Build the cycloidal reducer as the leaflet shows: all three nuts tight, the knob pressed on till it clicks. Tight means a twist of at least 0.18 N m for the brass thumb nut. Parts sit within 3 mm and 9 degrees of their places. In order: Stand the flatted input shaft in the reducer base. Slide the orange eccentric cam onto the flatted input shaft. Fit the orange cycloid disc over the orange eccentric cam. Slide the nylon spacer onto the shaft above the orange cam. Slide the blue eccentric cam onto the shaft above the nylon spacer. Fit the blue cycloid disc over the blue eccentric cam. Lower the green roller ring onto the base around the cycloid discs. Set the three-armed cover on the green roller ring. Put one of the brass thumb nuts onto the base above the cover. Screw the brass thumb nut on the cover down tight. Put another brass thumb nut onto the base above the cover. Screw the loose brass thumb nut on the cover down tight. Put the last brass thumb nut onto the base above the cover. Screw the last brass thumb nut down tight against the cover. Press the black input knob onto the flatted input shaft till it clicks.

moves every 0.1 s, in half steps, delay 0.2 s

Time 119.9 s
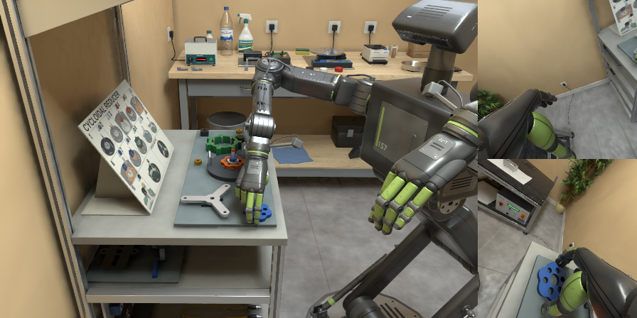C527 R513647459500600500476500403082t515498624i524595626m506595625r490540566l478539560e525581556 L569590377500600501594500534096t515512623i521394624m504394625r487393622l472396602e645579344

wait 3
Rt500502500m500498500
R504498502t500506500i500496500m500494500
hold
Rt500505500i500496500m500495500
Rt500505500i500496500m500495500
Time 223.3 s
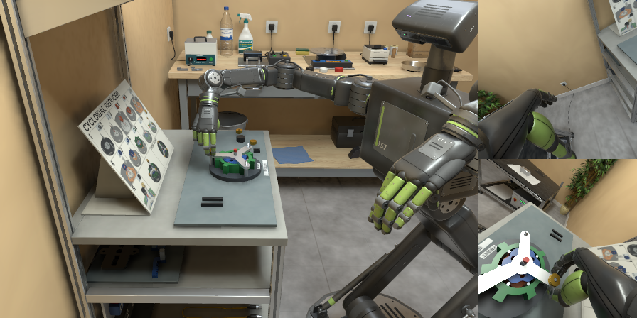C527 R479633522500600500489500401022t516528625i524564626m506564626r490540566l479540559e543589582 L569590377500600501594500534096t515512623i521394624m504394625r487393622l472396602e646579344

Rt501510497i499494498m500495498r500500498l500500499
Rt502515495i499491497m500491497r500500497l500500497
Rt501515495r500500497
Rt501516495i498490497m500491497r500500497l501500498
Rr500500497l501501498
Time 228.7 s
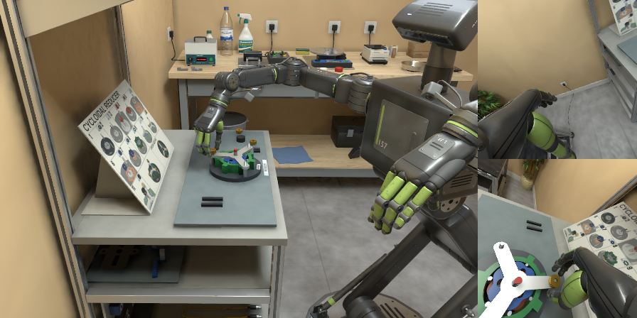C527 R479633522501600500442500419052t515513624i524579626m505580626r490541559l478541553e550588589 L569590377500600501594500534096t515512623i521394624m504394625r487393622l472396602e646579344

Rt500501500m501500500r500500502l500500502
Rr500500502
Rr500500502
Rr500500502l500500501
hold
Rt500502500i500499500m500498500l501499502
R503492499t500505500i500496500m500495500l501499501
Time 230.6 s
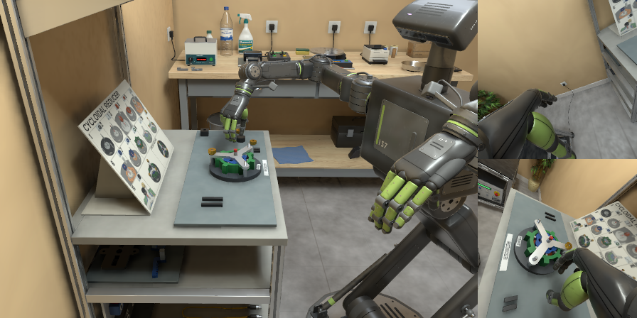C527 R503634553499600500446500416041t515519624i524575625m506575625r490540566l479539560e582588603 L570590377500600501594500534096t515512623i521394624m504394625r487393622l472396602e646579344

R548526564500496500500
R535522545
R520516526501498498500
R508508511
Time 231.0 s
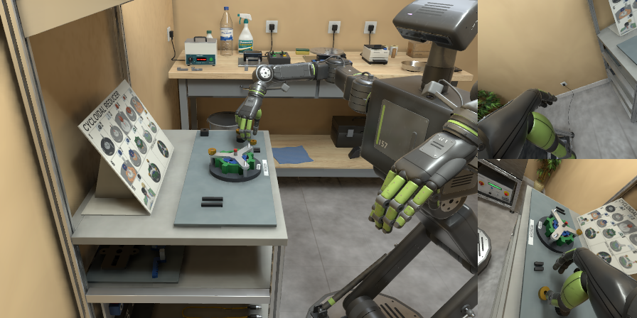C527 R514640567499600500449499414042t515518624i524575625m506575625r490540566l479539560e596590605 L570590377500600500594500534096t515512623i521394624m504394625r487393622l472396602e646579344

hold
hold
hold
hold
hold
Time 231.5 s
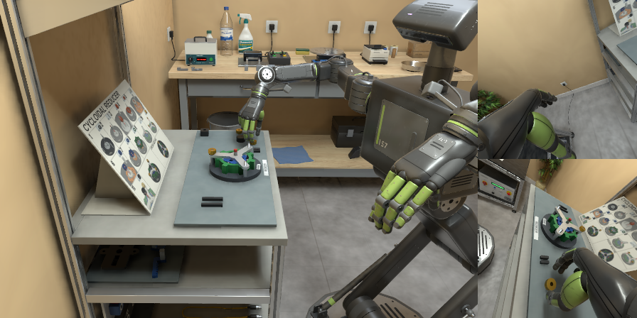C527 R515641569500600500449500414042t515518624i524575625m506575625r490540566l479539560e597590605 L570590377500600500594500534096t515512623i521394624m504394625r487393622l472396602e646579344

hold
hold
hold
R499500497
R497500496
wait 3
R499502502
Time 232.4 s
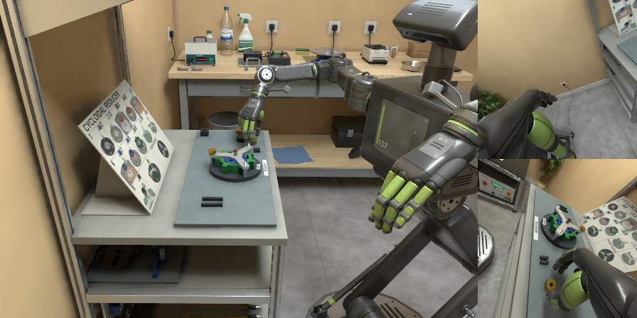C527 R514642569500600500449500414042t515518624i524575625m506575625r490540566l479539560e596590605 L570590377500600500594500534096t515512623i521394624m504394625r487393622l472396602e646579344

R498504504
R498506504
R498506504
R498508504500498500500
R500508500
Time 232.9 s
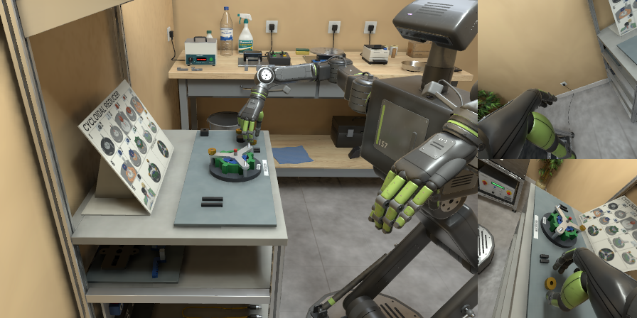C527 R514643569500600500449500414042t515518624i524575625m506575625r490540566l479539560e596590605 L570590377500600500594500534096t515512623i521394624m504394625r487393622l472396602e646579344

R499508497
R498508499
R500508500
R501508498
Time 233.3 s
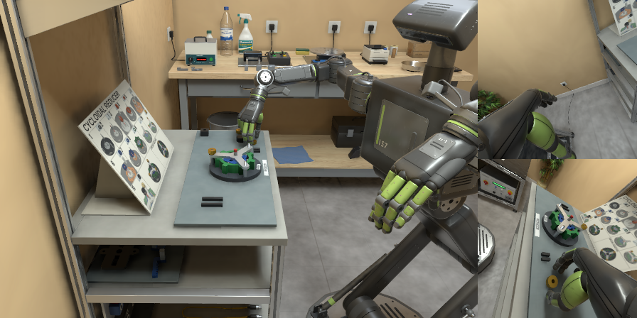C527 R514645570500600500450500413042t515518624i524575625m506575625r490540566l479539560e596590605 L570590377500600500594500534096t515512623i521394624m504394625r487393622l472396602e646579344

R501508498
R498508499
R498508499
R501508498
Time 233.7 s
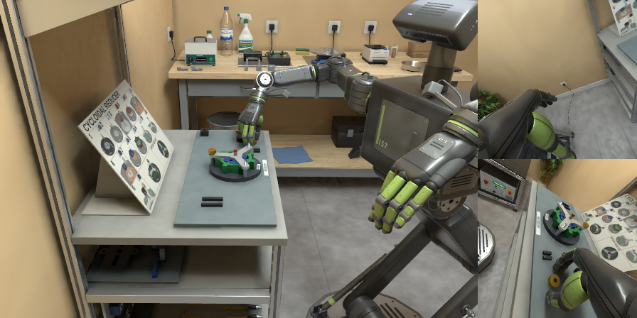C527 R514647570500600500450500413042t515518624i524575625m506575625r490540566l479539560e596590605 L570590377500600500594500534096t515512623i521394624m504394625r487393622l472396602e646579344

R500498500
hold
hold
hold
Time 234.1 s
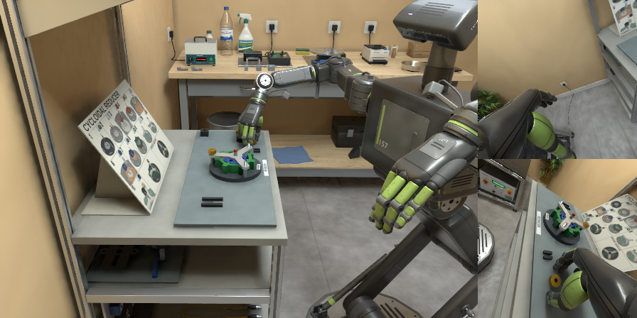C527 R514647570500600500450500413042t515518624i523575625m506575625r490540566l479539560e596590605 L570590377500600500594500534096t515512623i521394624m504394625r487393622l472396602e646579344

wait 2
R501498498t500505500i500495500m500495500
hold
Ri500495500m500495500
Rt500503500i500495500m500495500
Rt500503500i500495500m500495500
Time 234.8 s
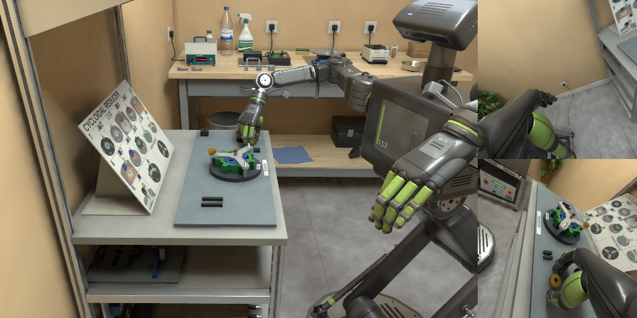C527 R514647570500600500450500413033t515523624i523571625m506571625r490540566l479539560e596590605 L570590377500600500594500534096t515512623i521394624m504394625r487393622l472396602e646579344

Rt500503500i500495500m500495500
Rt500504500i500495500m500495500
Rt500504500i500495500m500495500
Rt500504500i500495500m500495500
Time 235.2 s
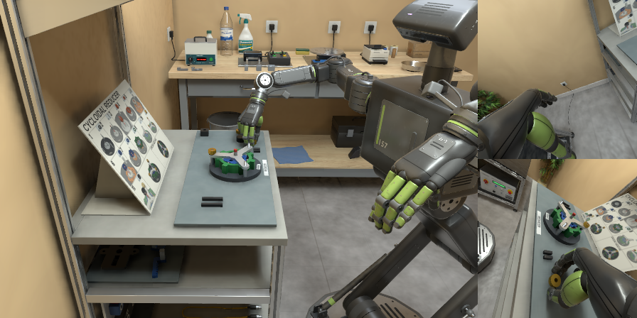C527 R514647570500600500450500413024t515526624i523565625m506565625r490540566l479539560e596590605 L570590377500600500594500534096t515512623i521394624m504394625r487393622l472396602e646579344

Rt500501500i500499500m500499500
R500500500t500506499i500497499m500498499r500500499l500500499
Rt501512497i499495498m500495497r500500497l501500497
Rt501515496i499493498m500493497
Rr500500497l501501497
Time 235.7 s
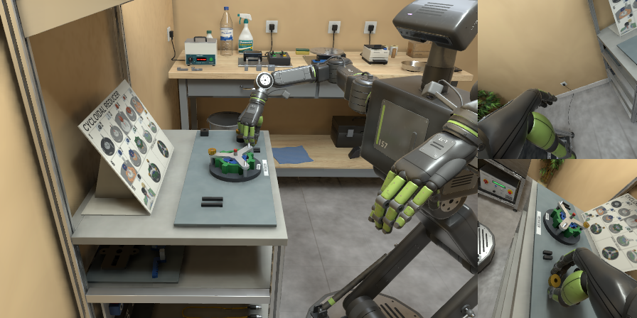C527 R514647570500600500450500413020t515527625i524562626m506562626r490540566l479539559e596590605 L570590377500600500594500534096t515512623i521394624m504394625r487393622l472396602e646579344

Rt501515496i499492498m500493497r500500497
Rr500500497l500500498
Rr500500497l500500498
hold
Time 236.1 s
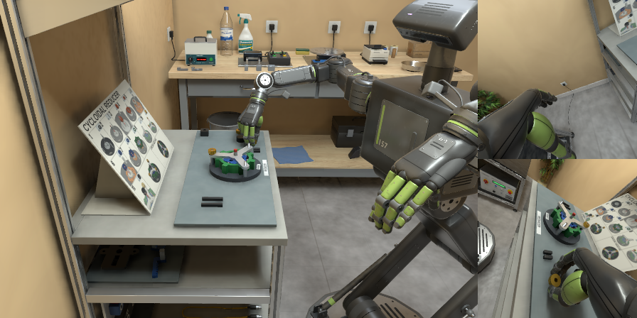C527 R514647570500600500450500413018t515528624i524561626m507562625r490540562l479540556e596590605 L570590377500600500594500534096t515512623i521394624m504394625r487393622l472396602e646579344

Rr500501497l500501498
hold
hold
Rr499501498l500501498
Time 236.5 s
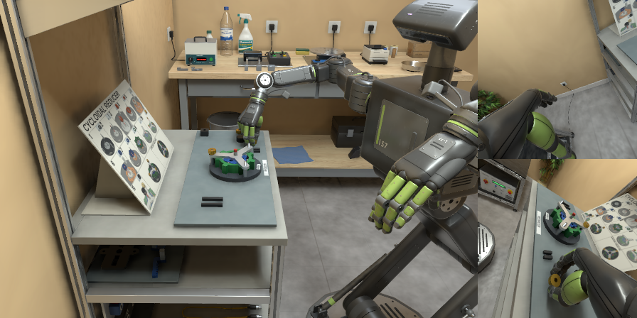C527 R514647570500600500450500413018t515528624i524561626m507562625r490541558l479541553e596590605 L570590377500600500594500534096t515512623i521394624m504394625r487393622l472396602e646579344

hold
R501494498
R501488494r500502499
R498476483500494500500
R495464466500488500500
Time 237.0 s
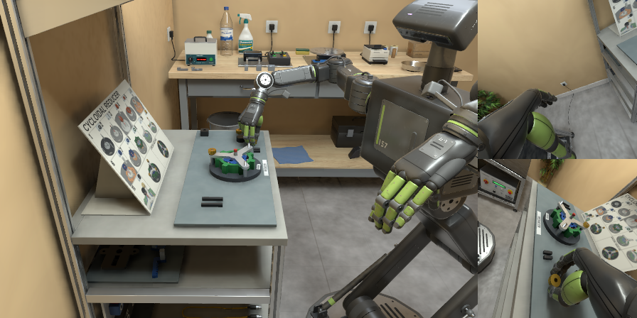C527 R514646570500600500450500413018t515528624i524561626m507562625r490542556l478542551e596590605 L570590377500600500594500534096t515512623i521394624m504394625r487393622l472396602e646579344

R492452446500482500500
R490446429500476500500
R487446417500470500500
R488450410500468500500
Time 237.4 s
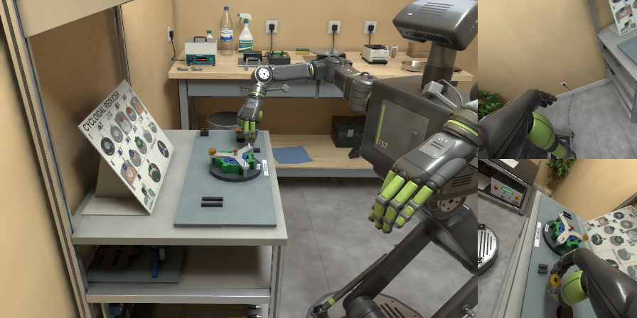C527 R513637559500600500462500407018t515528624i524561626m507562625r490543556l478542551e590589605 L570590377500600500594500534096t515512623i521394624m504394625r487393622l472396602e646579344

R488458406500466500500
R488468403500466500500
R487478400500464500500
R488488399500464500500
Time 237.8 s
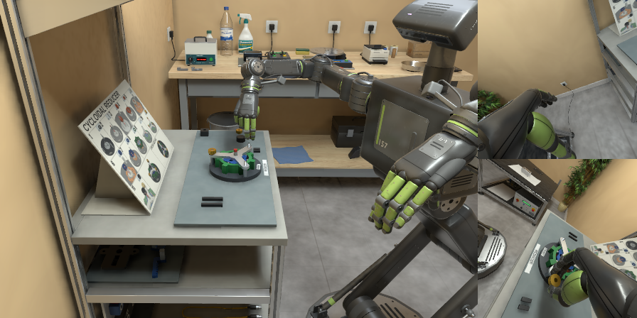C527 R510628538500600500487500401018t515528624i524561626m507562625r490543556l478542551e573588601 L570590377500600500594500534096t515512623i521394624m504394625r487393622l472396602e646579344

R489494397498464499500
R489496397498462499500e412492445
R489498409500466500500t502515496m499493498e420490442
R492502426500474500500e438494450
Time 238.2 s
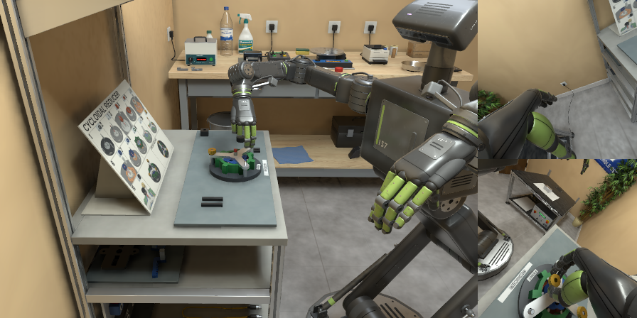C527 R507626515500600500516500401018t515528624i524561626m507562625r490543556l478542551e552587590 L569590377500600500594500534096t515512623i521394624m504394625r487393622l472396602e646578344

R496506448499482502500
R499508472499490502500
R499504488498496499500
R502502496498498499500
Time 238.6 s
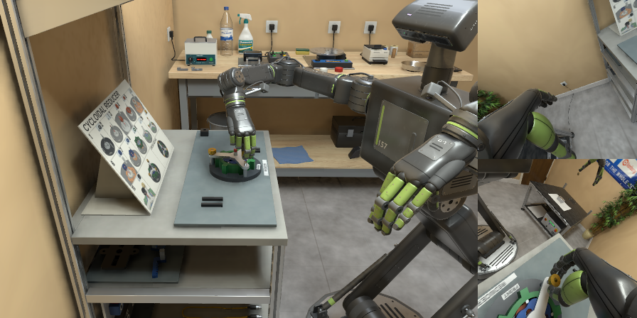C527 R506627503500600501530501405018t516528624i524561626m506561626r490543556l478542551e542586582 L569590377500600501594500534096t515512623i521394624m504394625r487393622l472396602e646579344

R502498501
hold
hold
hold
hold
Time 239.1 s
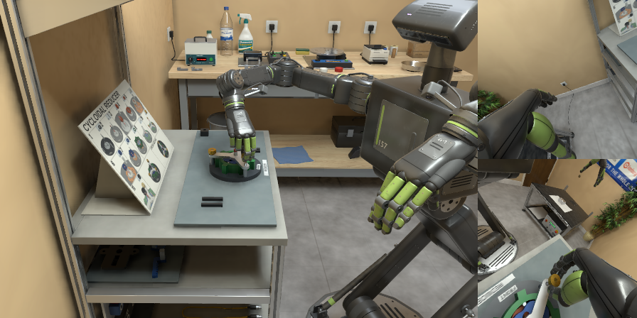C527 R506628502500600500531500405018t516528624i524561626m506561626r490543556l478542551e542587581 L569590377500600501594500534096t515512623i521394624m504394625r487393622l472396602e646579344

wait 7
R504498502
hold
hold
hold
R502500501
R502502501
R501504503
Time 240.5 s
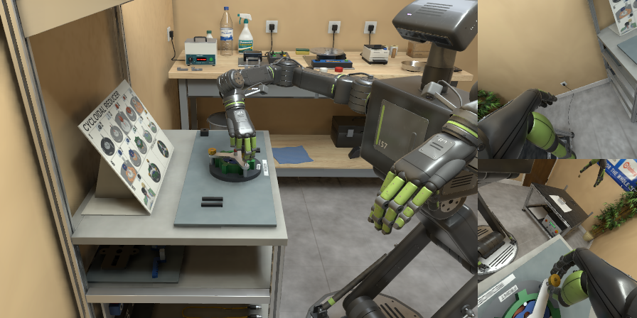C527 R506628503500600500531500405018t516528624i524561626m506561626r490543556l478542551e542587582 L569590377500600501594500534096t515512623i521394624m504394625r487393622l472396602e646579344

R501506503
R502508501
R503508499
R502508501
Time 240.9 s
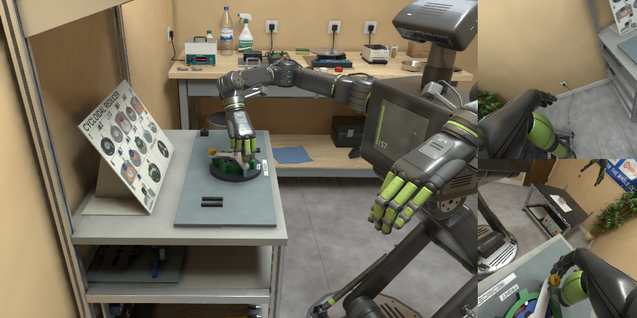C527 R506630503500600500531500405018t516528624i524561626m506561626r490543556l478542551e542587582 L569590377500600501594500534096t515512623i521394624m504394625r487393622l472396602e646579344

R502508501
R502510501
R502510501
R502508501
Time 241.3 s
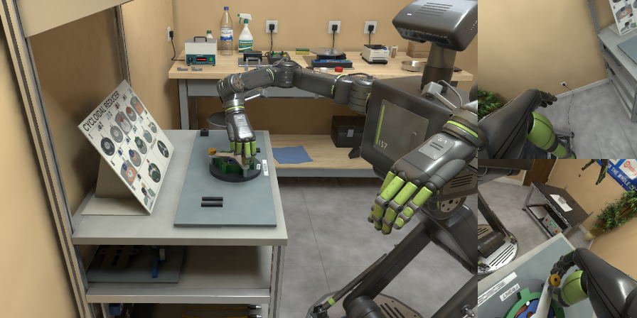C527 R506632503500600500531500405018t516528624i524561626m506561626r490543556l478542551e542588582 L569590377500600501594500534096t515512623i521394624m504394625r487393622l472396602e646579344

R503508499
R502498501
R502496501
hold
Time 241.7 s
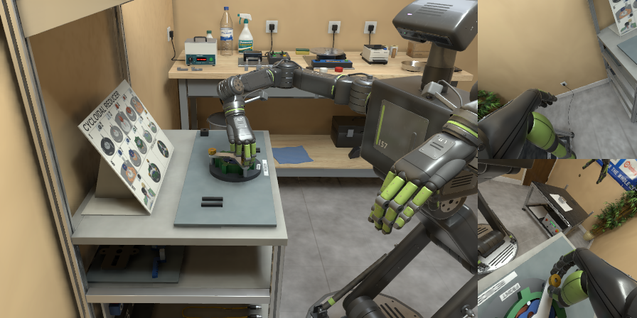C527 R506633503500600500531500405018t516528624i524561626m506561625r490543556l478542551e542588582 L569590377500600501594500534096t515512623i521394624m504394625r487393622l472396602e646579344

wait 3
Rt500508498i499496499m500497499
Rt500501500i500499500m500499500
Rt500498500i500502500m500502500
Rt500496500i500504500m500504500
Rt500490499i500513499m500513499r500499502l500499501
Rt500480499i500522499m500523499r500496504l501497503
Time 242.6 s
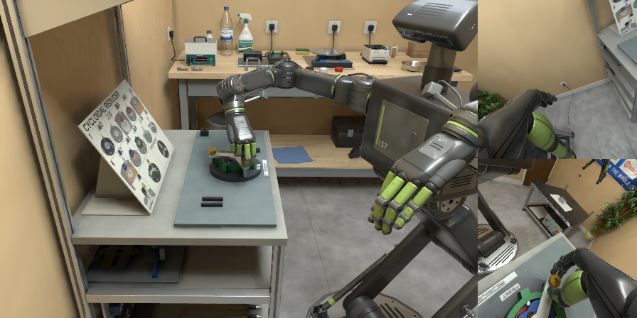C527 R506633503500600500531500405023t515525625i524563626m506563626r490543556l478542551e542588582 L569590377500600501594500534096t515512623i521394624m504394625r487393622l472396602e646579344

Rt500486500i500518500m500518500r500499505l501498505
Rm500509500r500499503
Rt500499500r500501504l500500502
Rr500501503l500500502
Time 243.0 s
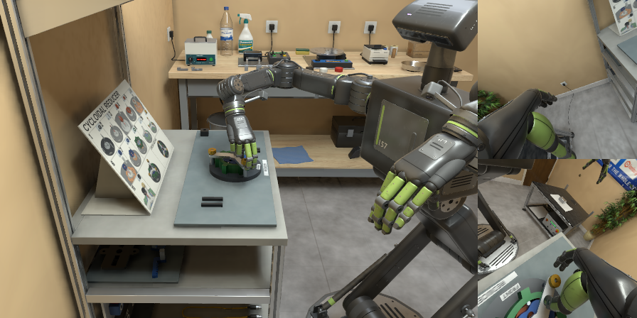C527 R506633503500600500531500405060t515509624i524584626m506584625r490541561l479539555e542588582 L569590377500600501594500534096t515512623i521394624m504394625r487393622l472396602e646579344

Rr500501503
Rr500500502l500500502
hold
Rr500499501l500500502
Rr500499501
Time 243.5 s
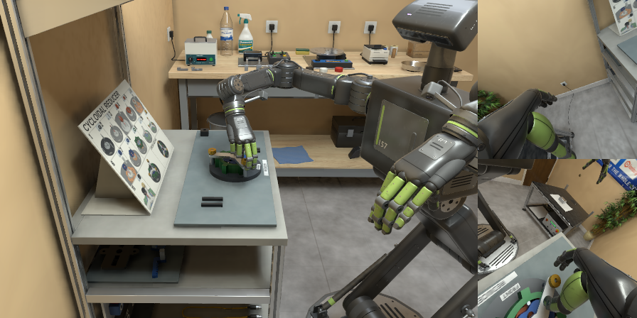C527 R506633503500600500531500405061t515509624i524585626m506584625r490541565l478539559e542588582 L569590377500600501594500534096t515512623i521394624m504394625r487393622l472396602e646579344

Rl501500501
Rr500499501
R513498489
R531500467
R536500458
R525498466
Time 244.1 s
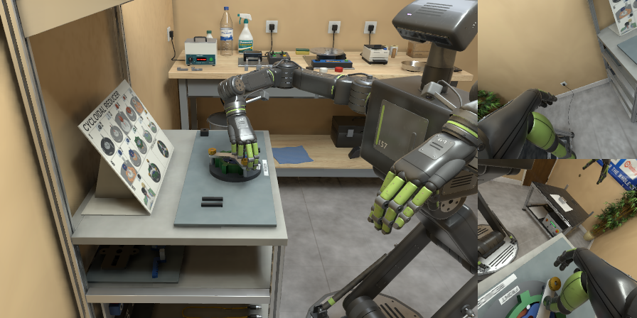C527 R509633499500600500531500405061t515509624i524585626m506584625r490540566l479539560e542588581 L569590377500600500594500534096t515512623i521394624m504394625r487393622l472396602e646579344

R510498472t500505501
R499498472499500502500t498508501
R489498474t495510501
R479498480t492511500
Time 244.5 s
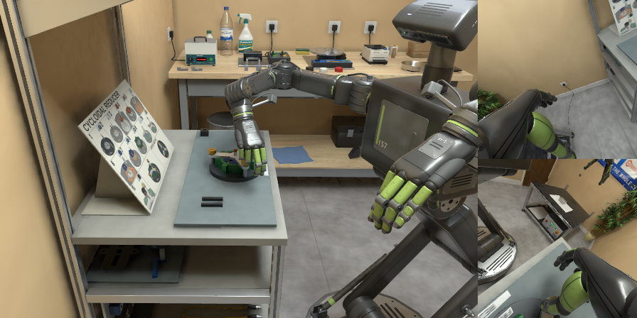C527 R512633494500600501531501405067t522503624i524585626m506584625r490540566l479539560e539588579 L570590377500600500594500534096t515512623i521394624m504394625r487393622l472396602e646579344

R473498491t489509499
R469500504
R476500517t488498499
R485500524t492494500
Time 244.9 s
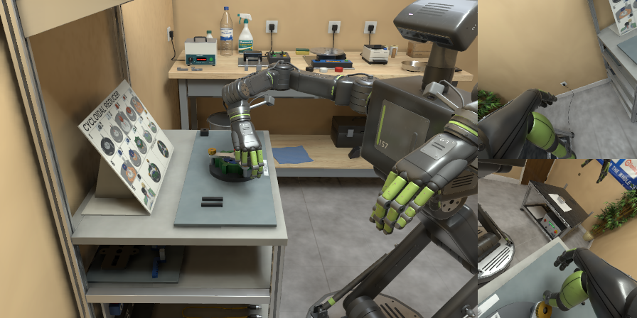C527 R508633491500600500531500405051t516519624i524585626m506584625r490540566l479539560e537588576 L570590376500600501594500534096t515512623i521394624m504394625r487393622l472396602e646579344

R499500529t496492500
R509498525t500492500
R518498518t504491501
R526498511t507492501
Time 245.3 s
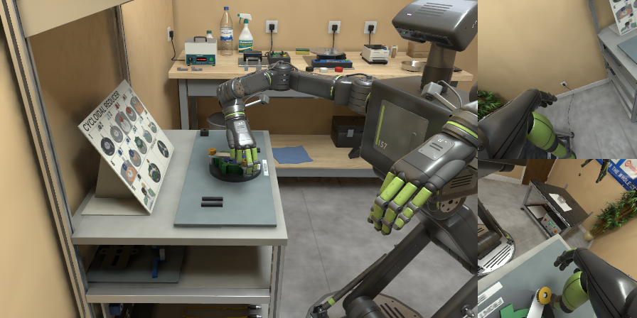C527 R506633495499600500531500405055t505514623i524585626m506584625r490540566l479539560e539589578 L569590377500600501594500534096t515512623i521394624m504394625r487393622l472396602e646579344

R529498501t511496501
R526498489t514501502e501494503
R520498479t514506502e492494494
R510498472t511511501e487498486
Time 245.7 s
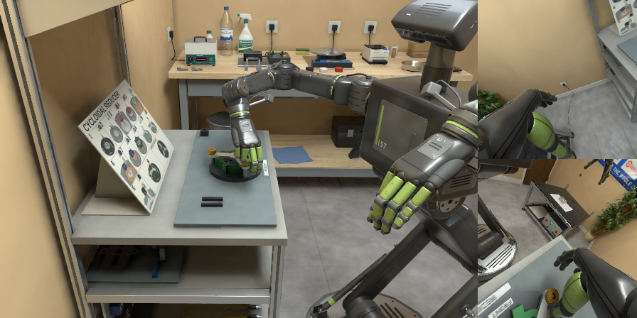C527 R510633496499600500531501405071t510499623i524585626m506584625r490540566l479539560e541588580 L569590377500600500594500534096t515512623i521394624m504394625r487393622l472396602e646578344

R499498472t505514500e484500483
R485496476t499515500e483500480
R477498488t496511500e486500484
R473498499t494508500e491500491
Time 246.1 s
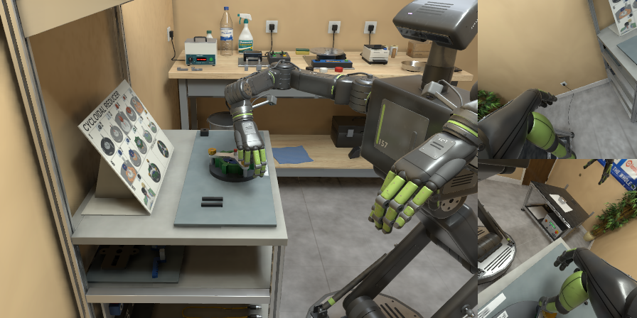C527 R511633492500600501531501405062t527508624i524585626m506584625r490540566l479539560e538588577 L570590377500600501594500534096t515512623i521394624m504394625r487393622l472396602e646578344

R477498510t492502500e496500498
R483500520t490496501e503502504
R491500527t488491501e508502511
R500502530t488485501e512500515
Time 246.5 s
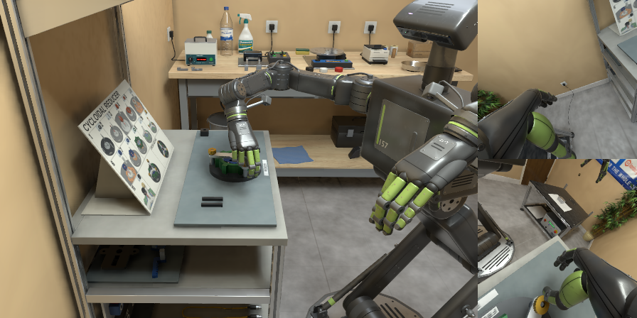C527 R507632492500600500531500405045t522525623i524585626m506584625r490540566l479539560e537588576 L570590376500600501594500534096t515512623i521394624m504394625r487393622l472396602e646578344

R510502528t492479501e516500517
R520502522t498475501e517500516
R527502514t504476501e512498511
R529502501t509482501
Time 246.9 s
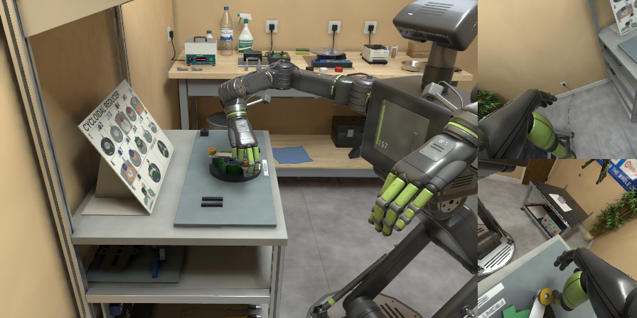C527 R508632495499600500532500405054t500516622i524585626m506584625r490540566l479539560e539588579 L569590376500600501594500534096t515512623i521394624m504394625r487393622l472396602e646578344

R524498488t514492501
R516498479t517500501
R503498472t517507502
R493498471t511513501
